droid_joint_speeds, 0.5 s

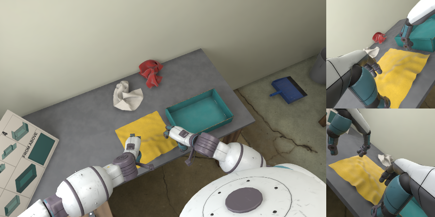R joints 19 31 -22 131 9 -66 26, 560 -139 814, 21 6 -98, 95 22 22, 74, tips 21 11 153, 30 105 155, 6 105 154. L joints 97 46 -108 122 18 -52 77, 606 42 823, 11 -6 -99, -88 46 -13, 74, tips 21 -11 153, 30 -105 154, 6 -105 155. Torso joints 483. Base. Camera 112 144 2007, 46 -24 -85, -51 -86 -4

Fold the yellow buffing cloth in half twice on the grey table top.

[-0.08, -0.18, -0.02, -0.03, -0.32, -0.13, 0.16, 0.32, 0.000, -0.008, 0.000, 0.000, 0.004, 0.000, 0.000, 0.003, 0.000, -0.31, 0.01, 0.06, 0.16, -0.42, -0.48, 0.42, 0.32, 0.000, 0.005, 0.000, 0.000, -0.005, 0.000, 0.000, -0.005, 0.000, -0.001, 0.000, 0.000, 0.000]
